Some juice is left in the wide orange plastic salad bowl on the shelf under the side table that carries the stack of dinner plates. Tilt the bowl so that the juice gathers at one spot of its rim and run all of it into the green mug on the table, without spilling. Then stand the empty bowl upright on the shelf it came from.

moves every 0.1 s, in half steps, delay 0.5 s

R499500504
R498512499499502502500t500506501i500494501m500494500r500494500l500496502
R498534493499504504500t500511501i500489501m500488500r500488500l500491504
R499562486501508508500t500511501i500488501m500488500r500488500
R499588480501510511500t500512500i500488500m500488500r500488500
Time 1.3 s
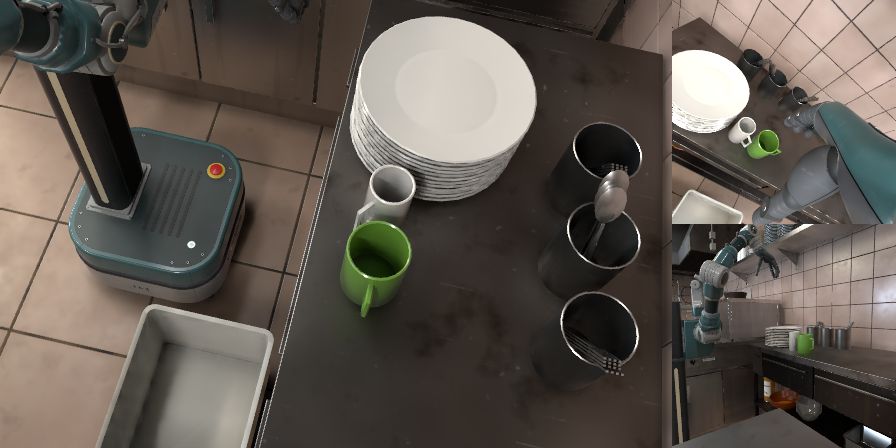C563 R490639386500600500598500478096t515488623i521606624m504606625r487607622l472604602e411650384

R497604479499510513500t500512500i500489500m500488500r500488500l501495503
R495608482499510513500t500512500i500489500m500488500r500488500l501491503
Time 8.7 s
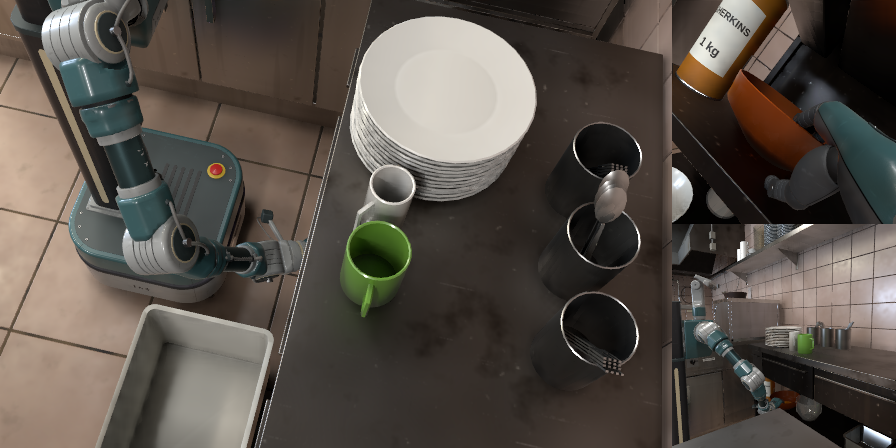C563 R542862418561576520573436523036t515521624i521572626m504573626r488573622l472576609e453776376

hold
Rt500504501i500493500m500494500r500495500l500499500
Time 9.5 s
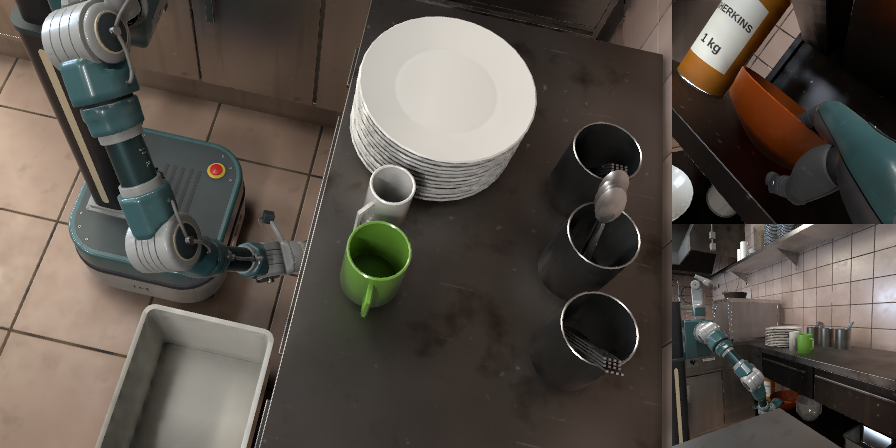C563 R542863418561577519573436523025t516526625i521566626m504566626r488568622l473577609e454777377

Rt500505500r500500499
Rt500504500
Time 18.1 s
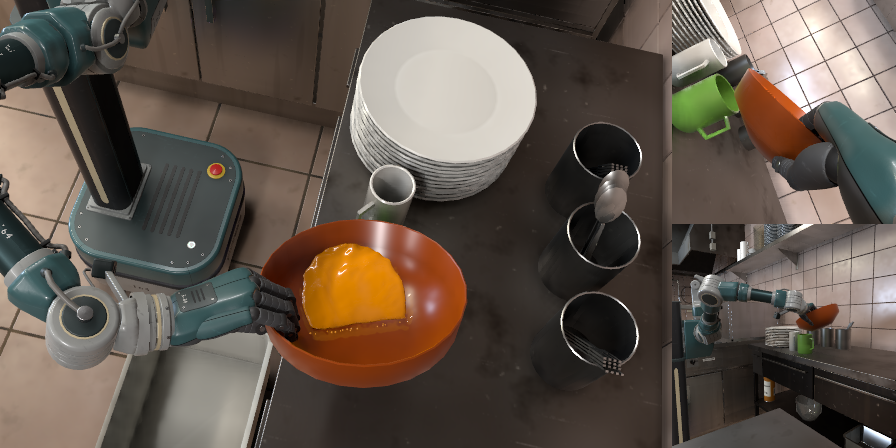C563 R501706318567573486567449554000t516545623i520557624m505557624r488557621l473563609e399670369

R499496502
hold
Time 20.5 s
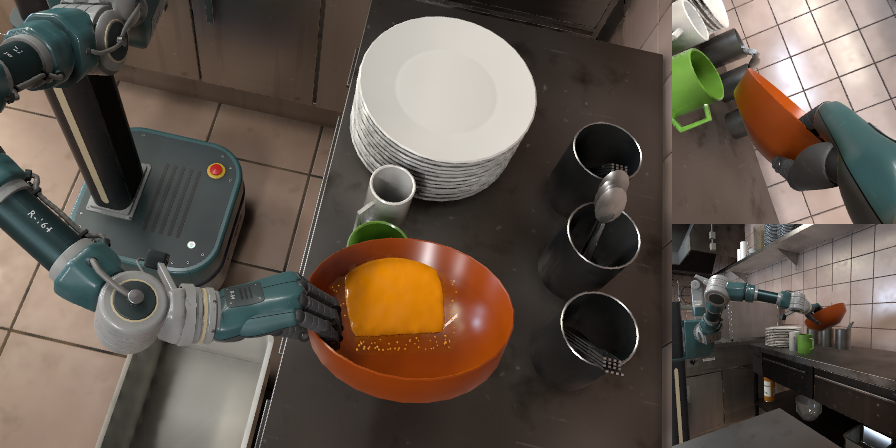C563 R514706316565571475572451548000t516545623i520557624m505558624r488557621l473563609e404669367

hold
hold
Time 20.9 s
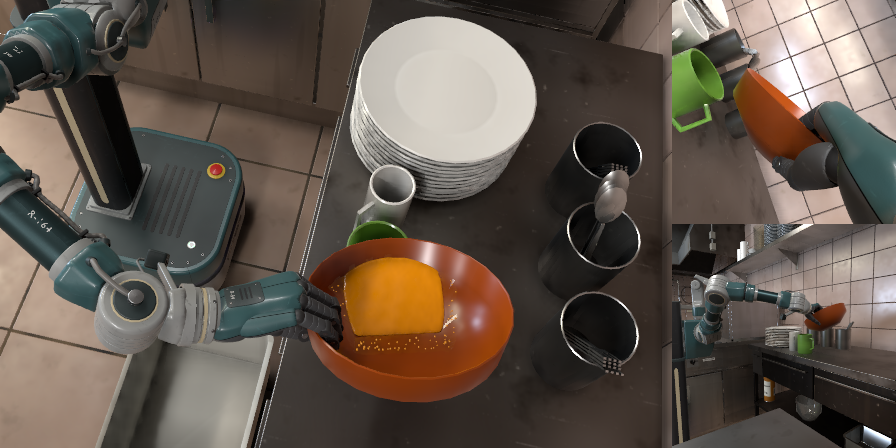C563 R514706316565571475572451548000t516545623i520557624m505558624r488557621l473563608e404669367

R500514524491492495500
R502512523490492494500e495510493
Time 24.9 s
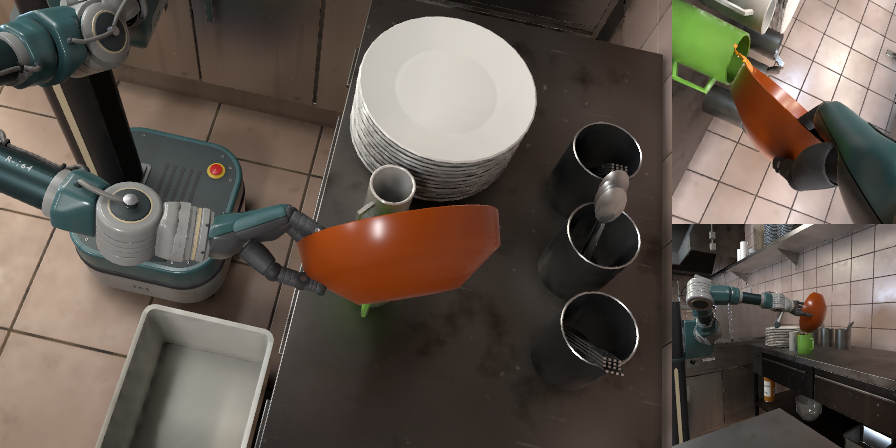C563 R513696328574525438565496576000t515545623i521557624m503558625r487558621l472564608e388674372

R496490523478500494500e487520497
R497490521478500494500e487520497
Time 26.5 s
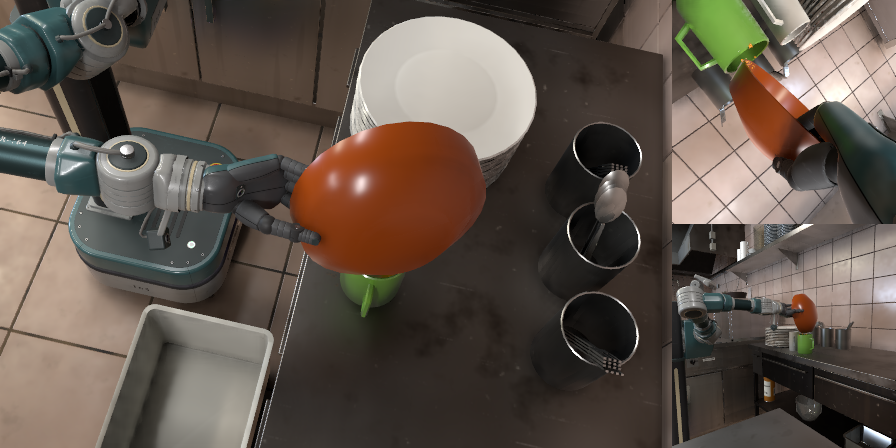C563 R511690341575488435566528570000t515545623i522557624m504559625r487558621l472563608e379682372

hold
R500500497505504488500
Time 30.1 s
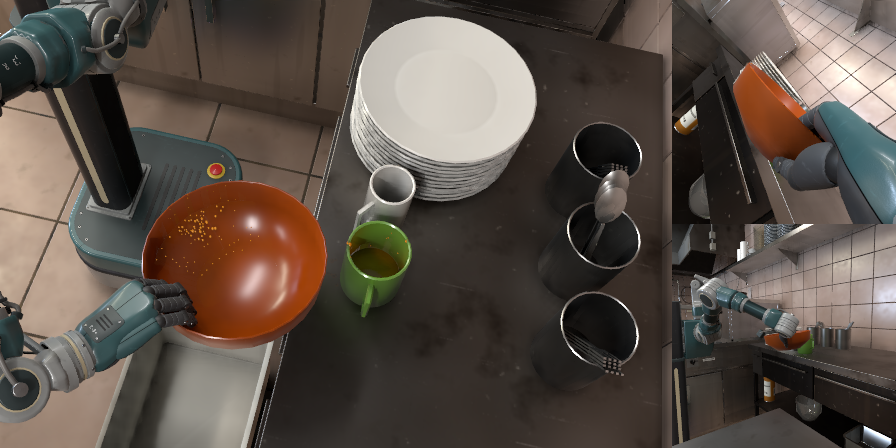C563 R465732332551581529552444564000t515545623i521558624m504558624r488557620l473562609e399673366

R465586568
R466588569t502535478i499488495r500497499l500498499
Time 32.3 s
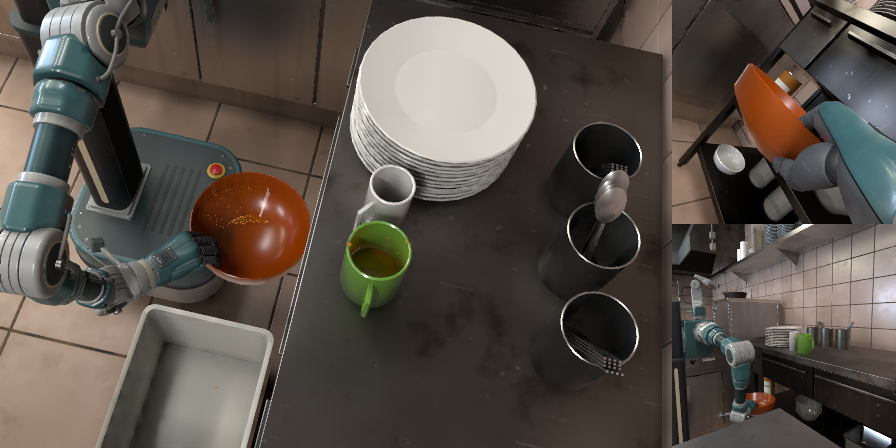C563 R466838401550582529564443551000t515545623i520558624m504557624r488556621l472560608e415733350

R605522541500530497500
R608514531498524496500
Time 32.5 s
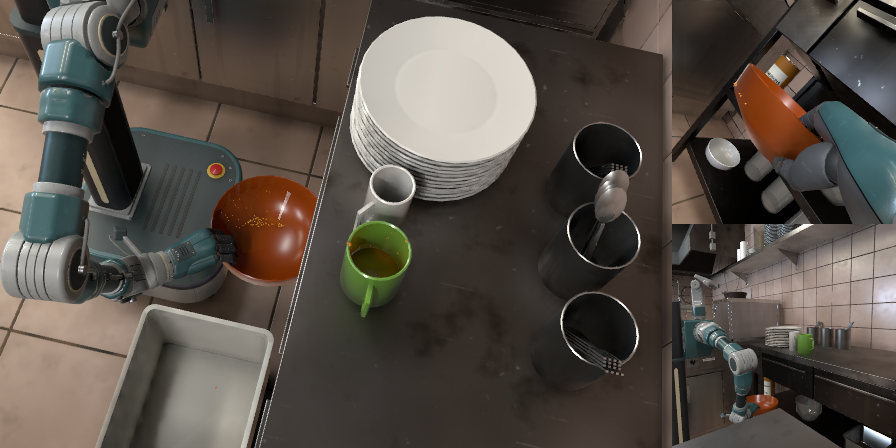C563 R474845406553582523570443543000t515545623i520558624m504557624r488556621l472560608e420743352

R606510521500516497500
R601504511500508497500
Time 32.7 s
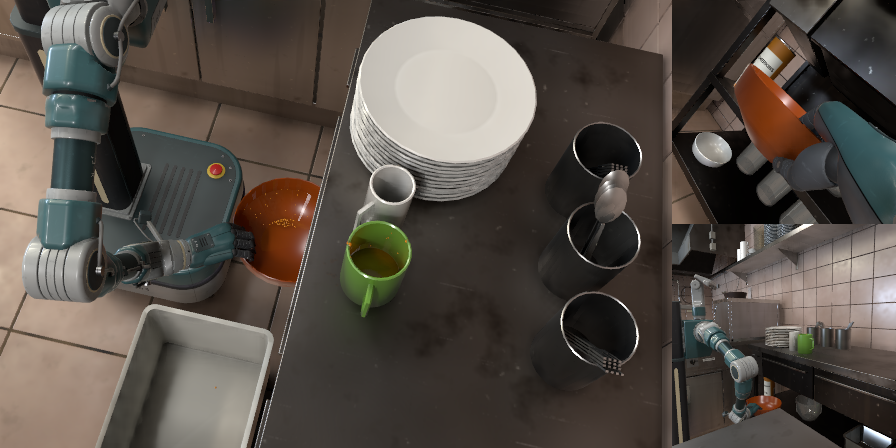C563 R484850411556582516575443533000t515545623i520558624m504557624r488556621l472560608e424752355

R595500503
R586498498e548508515
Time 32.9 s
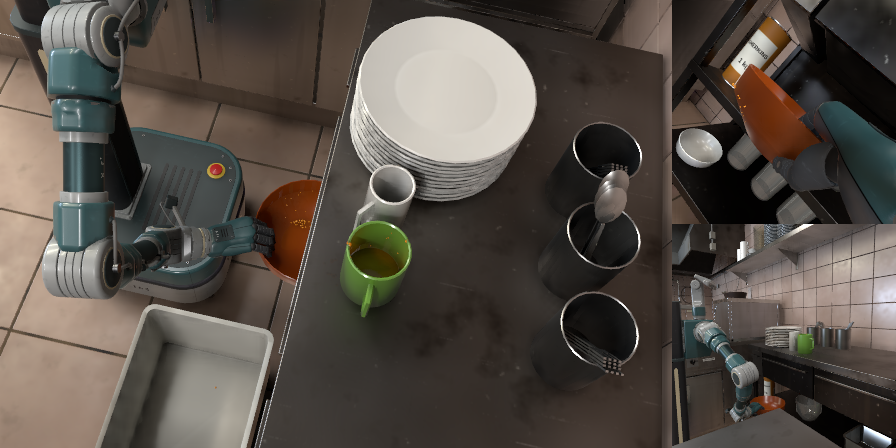C563 R494854416557582509579443524000t515545623i520558624m504557624r488556621l472560608e428760359

R578498496500496497500
R568498495
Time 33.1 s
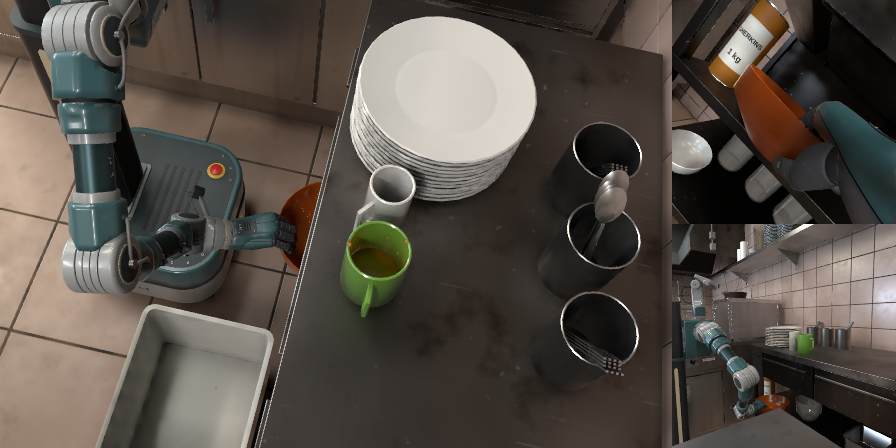C563 R506856419557582504580443518000t515545623i520558624m504557624r488556621l472560608e433767363

R559498496498496499500
R548496497498496499500
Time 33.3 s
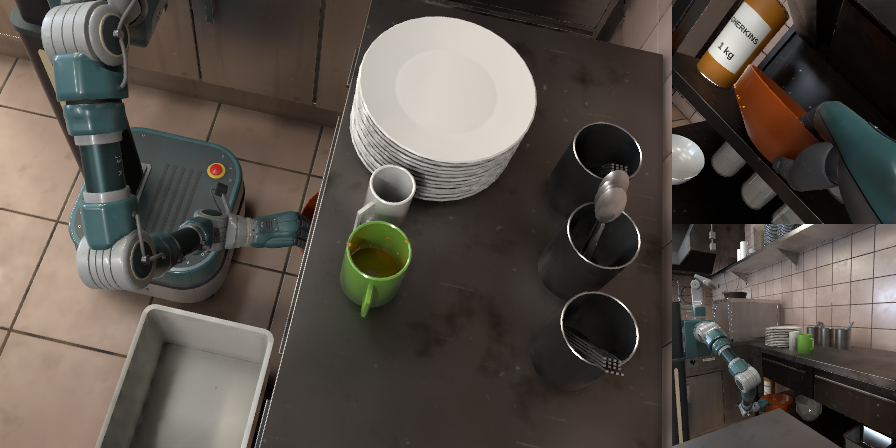C563 R517856420557582503580443516000t515545623i520558624m504557624r488556621l472560608e437770367

R540494497500496497500
R520496499
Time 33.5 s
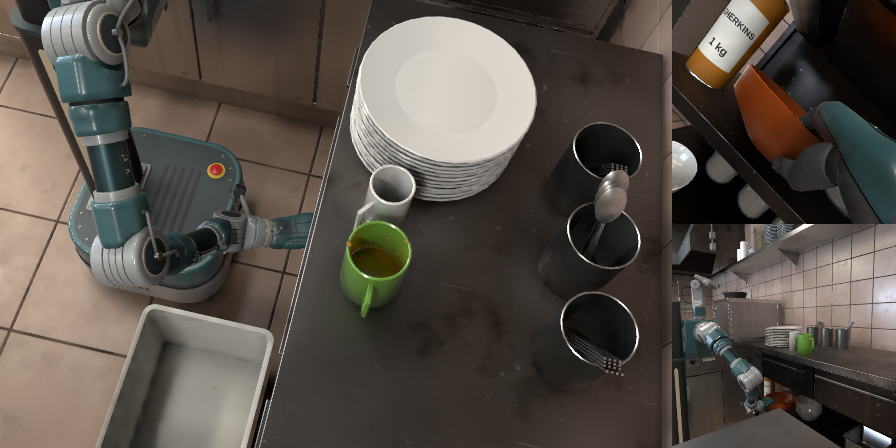C563 R526857419558582503580443516000t515545623i520558624m504557624r488556621l472560608e442771368

hold
Rt503535477l501499500
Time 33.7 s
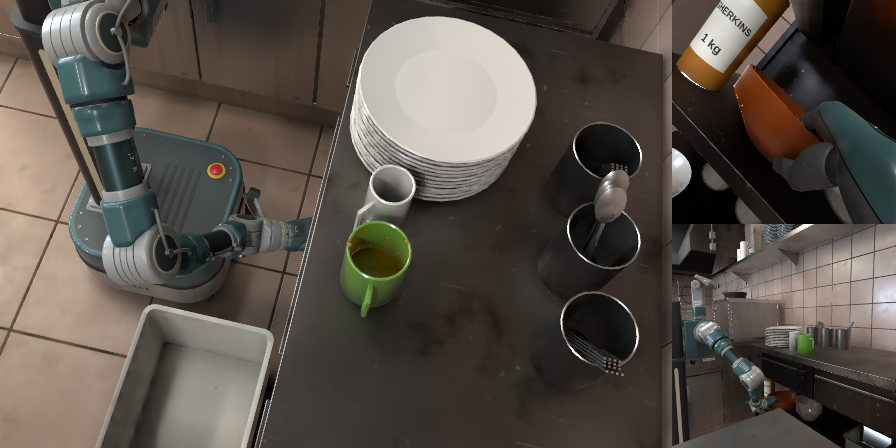C563 R533857419558582504580443518000t515545623i520558624m504557624r488556621l472560608e446772370

hold
R500498503
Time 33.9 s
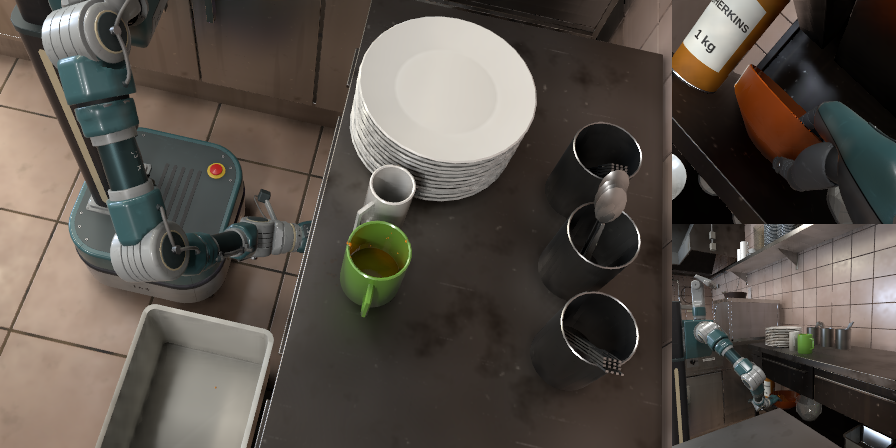C563 R538857418557582505580443519000t515545623i520558624m504557624r488556621l472560608e449772371

R501506508497500495500
R501512514495500493500
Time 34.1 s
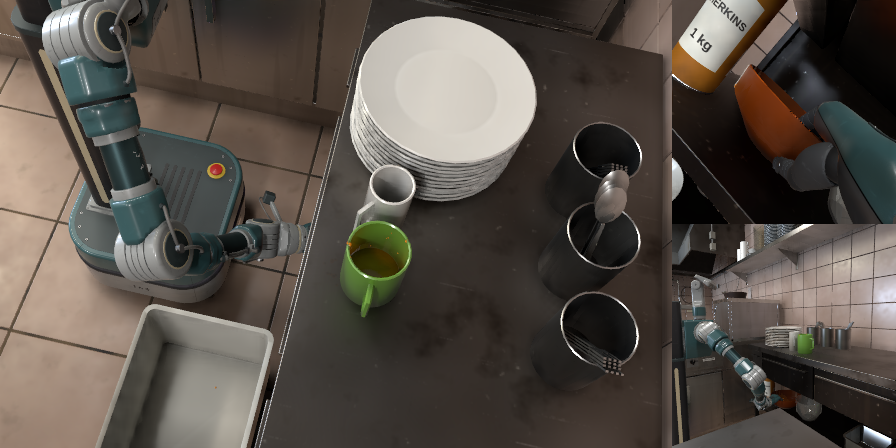C563 R540857418557582505580443520000t515545623i520558624m504557624r488556621l472560608e451772372

R501516517494500495500
R502516513494500495500
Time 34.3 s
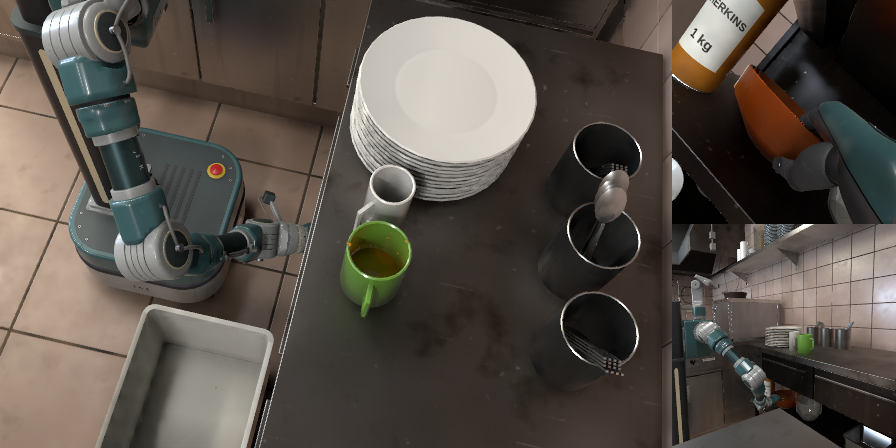C563 R540857418557582505580443520000t515545623i520558624m504557624r488556621l472560608e451772371

R499514507
R499510502
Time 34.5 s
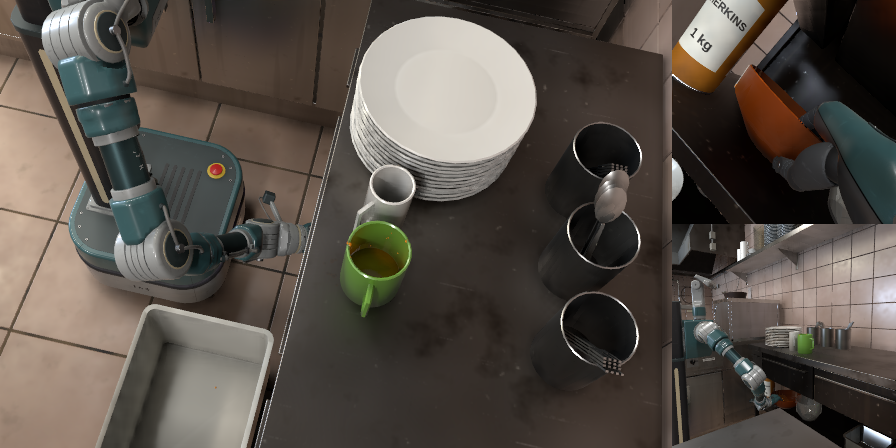C563 R540857418558582505579443520000t515545623i520558624m504557624r488556621l473560608e451772372

R499504502500500497500
hold
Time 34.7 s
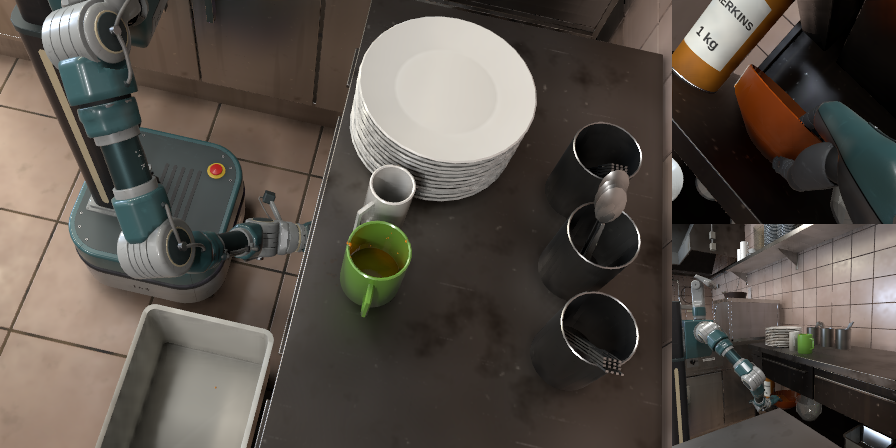C563 R540859420559581504578442521000t515545623i520558624m504557624r488556621l473560608e451774373

Ri500486495m500490495r500495498l500501501
hold
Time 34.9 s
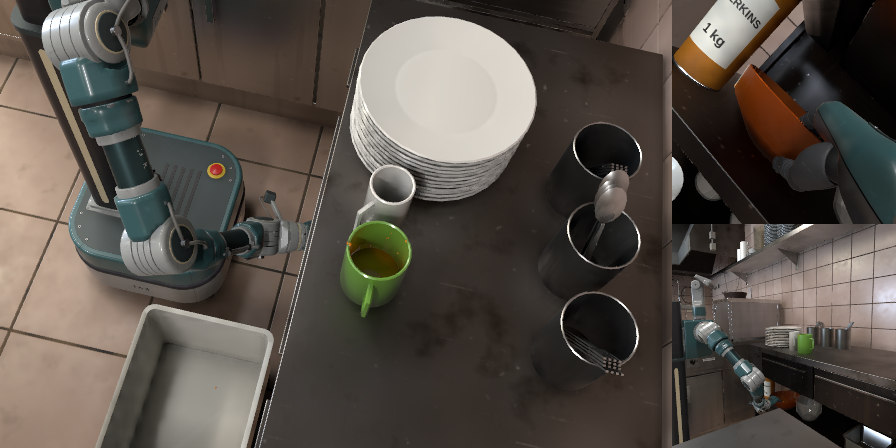C563 R541861421560580502578441522000t515545623i520558624m504557624r488556621l473560608e452776375

R500500500500500500500t502528484i500489496m500493496r500497498
Rt500510496i500496499m501498499r500499500l500499499
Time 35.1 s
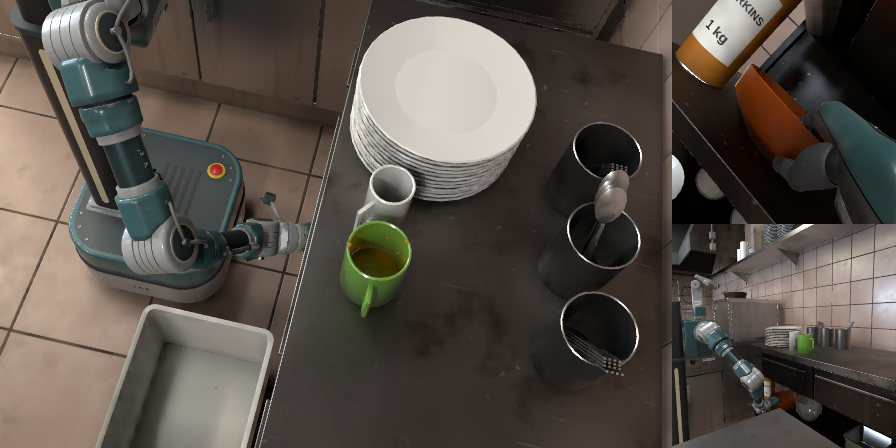C563 R541862421560580502578441522000t515545623i520558624m504557624r488556621l473560608e452776376

Rt500499500i500501500m501501500r501501500
Rm501502500r500502500l500501499
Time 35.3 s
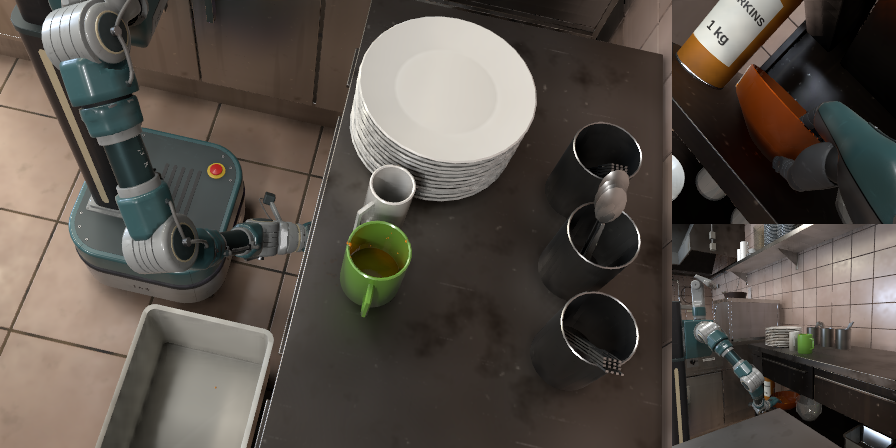C563 R541862421560580502577441522000t515545623i520558624m504557624r488556621l473560608e452777377

Rt499499500i500502500r500503500l500503500
Rt499499499i500503500m500503500r500503500l500504500
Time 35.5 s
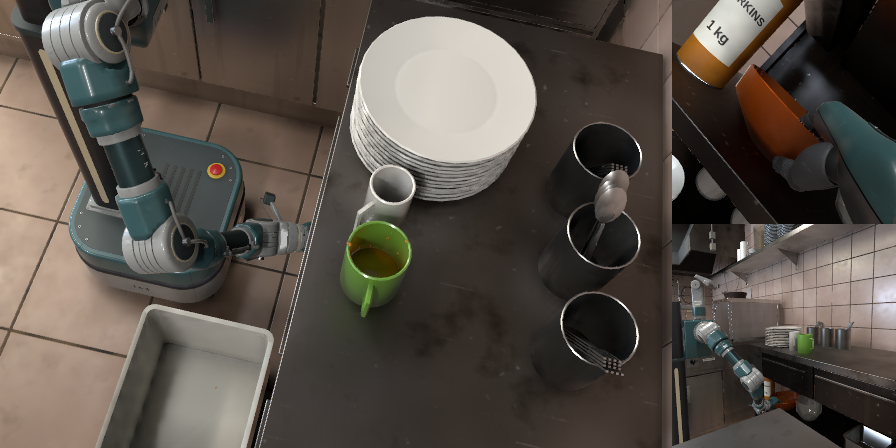C563 R541862421560580502577441522000t515545623i520558624m504557624r487556620l473561609e452777377

R499498502t499493500i500507501m500506501r500506501l500506501
Rt499482500i500513501m499512501r500512501l500512501
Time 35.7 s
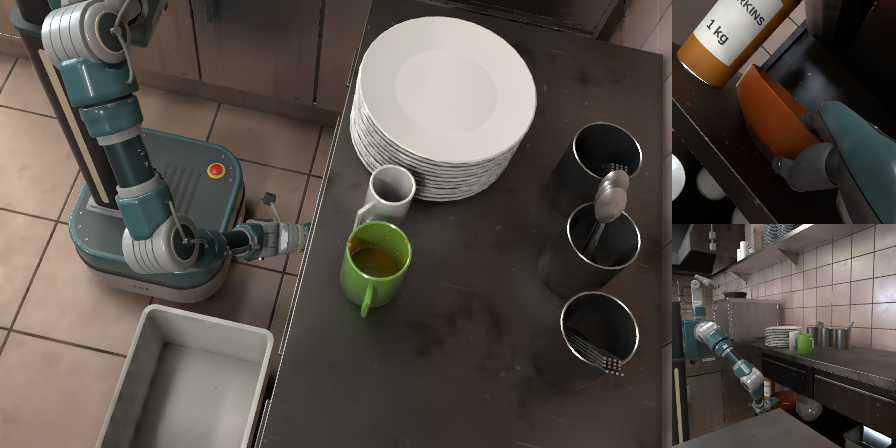C563 R541862421560580503578441522000t516544623i520558624m504558624r487556620l473560608e452777377

Rt500477501i500517501m499515501r500512501l500515501
Rt500484501i501512501m500510501r500512500l500510500
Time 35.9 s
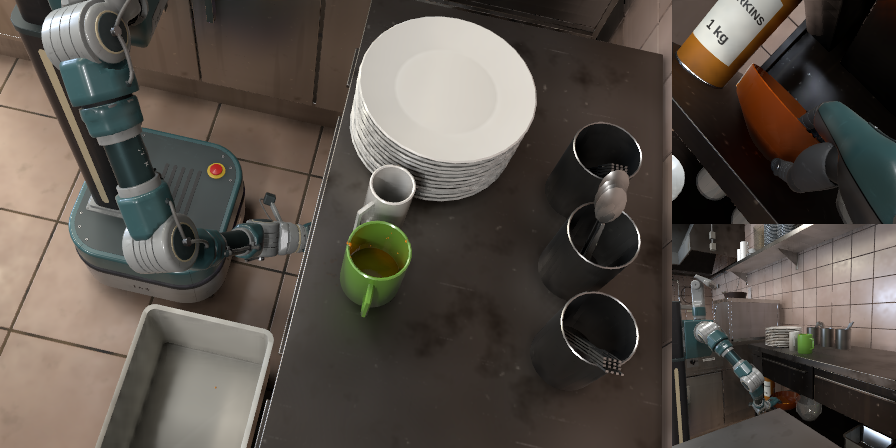C563 R541862421560580503578441522002t516542623i520559624m505559624r488557620l473560608e452777377

Ri501505500r500507500l500504500
Ri501499500m500501500
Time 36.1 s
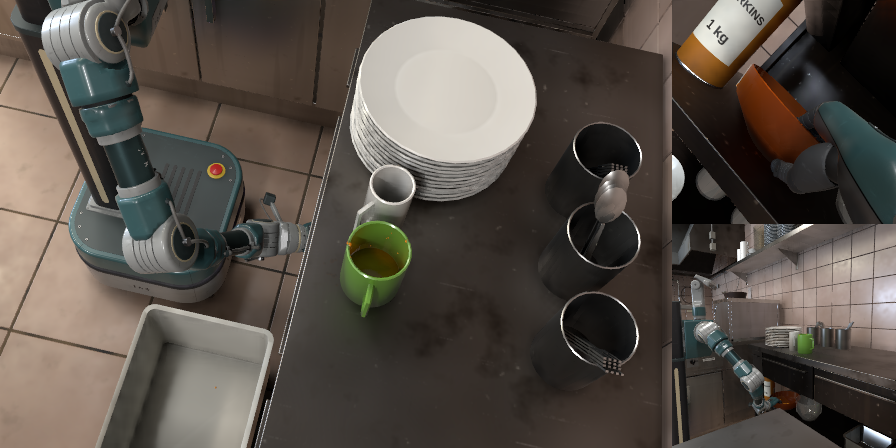C563 R541862421560580502577441522005t515541623i520561624m505560624r488559620l473563608e452777377

Ri500497500
Ri500498500
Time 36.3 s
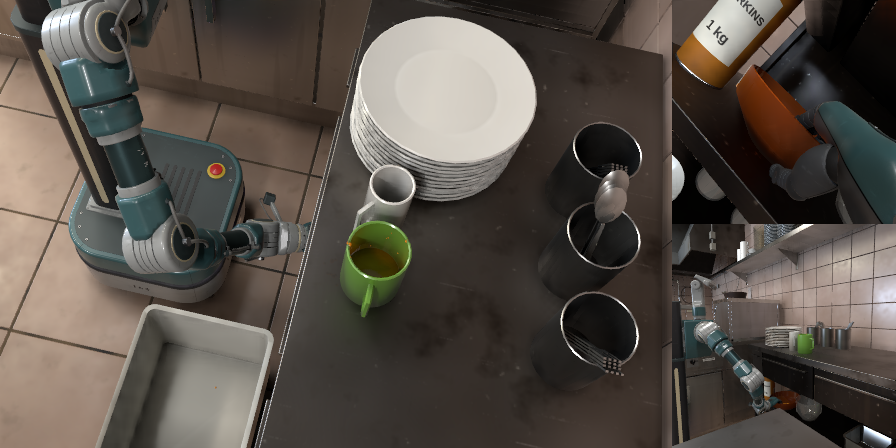C563 R541862421560580502577441522023t515531624i520569625m504568625r488566621l473570609e452777377

hold
hold
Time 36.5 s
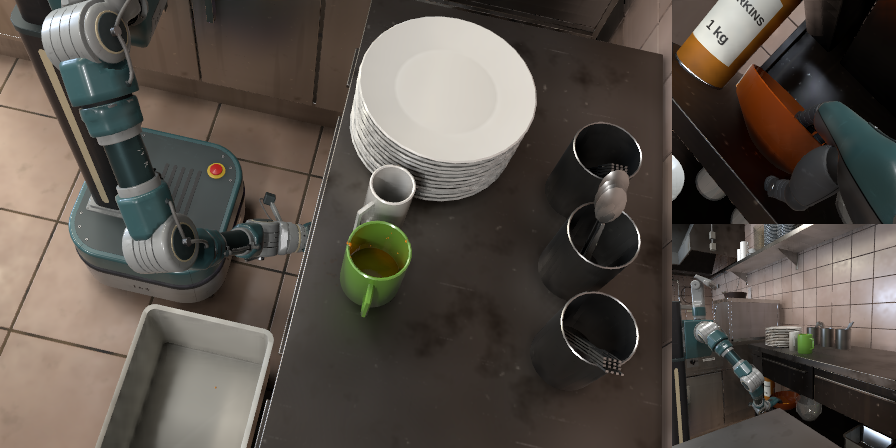C563 R541862421560580502577441522042t515520624i521578626m504575625r488573621l473577609e452777377

R499496502
R493486502
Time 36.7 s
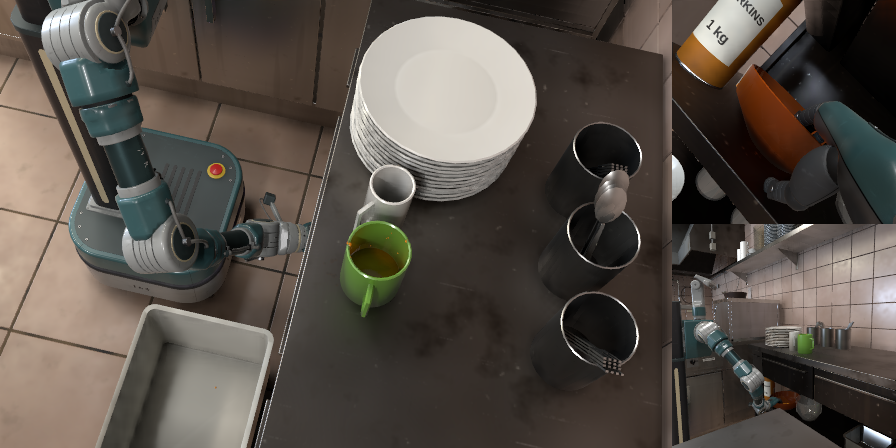C563 R541862421560580502577441522042t515519624i521577625m504575626r488575621l473577609e452777377

R489474501
R483466501e490478475
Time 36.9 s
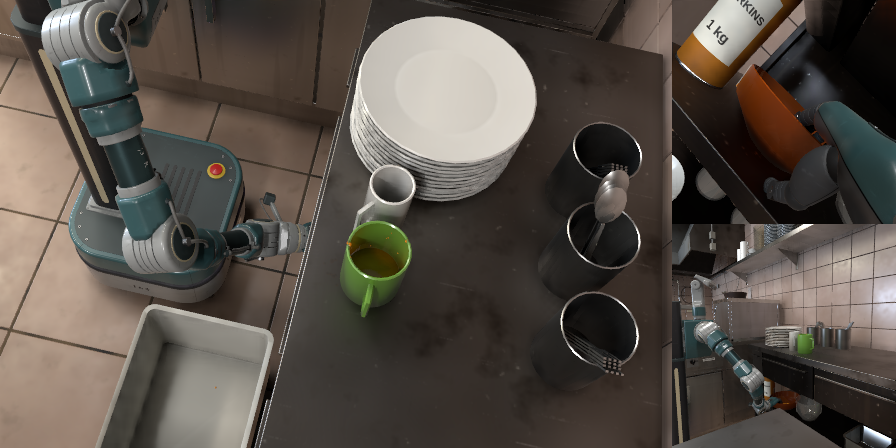C563 R541862421560580502577441522041t515519624i521575626m504575625r488575621l473577609e452777377

R480462501
R475454502
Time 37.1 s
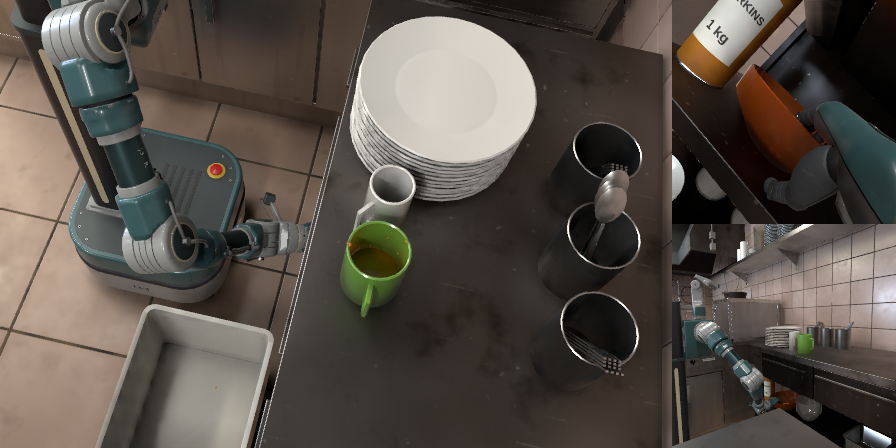C563 R541862421560580502577441522041t515519624i521575626m504575625r488575621l473577609e452777377

R467446501
R459444499
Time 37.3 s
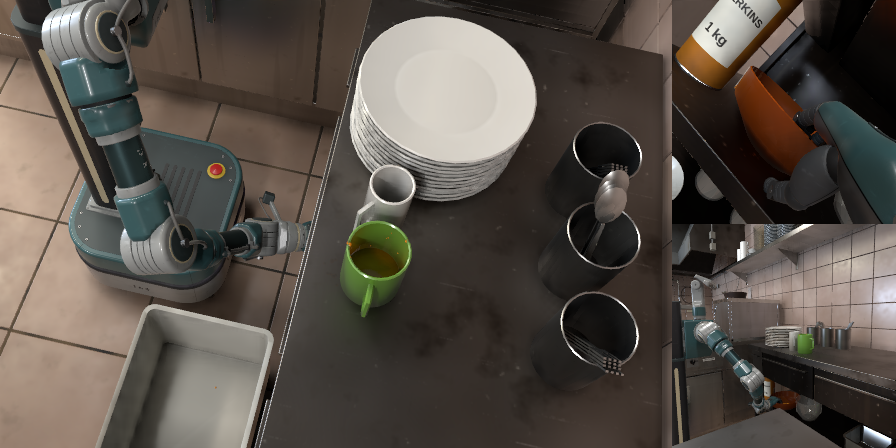C563 R540861421560580502578441522041t515519624i521575626m504575625r488575621l473577609e452776376

R452450500
R451462502
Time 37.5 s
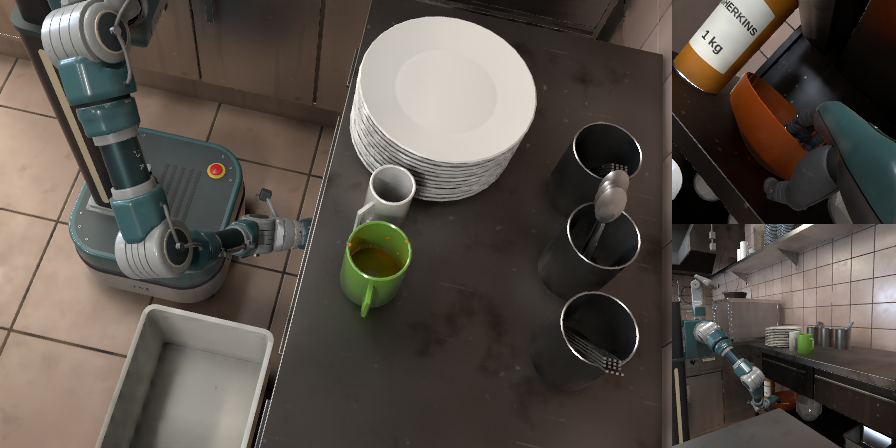C563 R538857421560580502577441522041t515519624i521575626m504575625r488575621l473577609e450774373

R455472500
R472486499
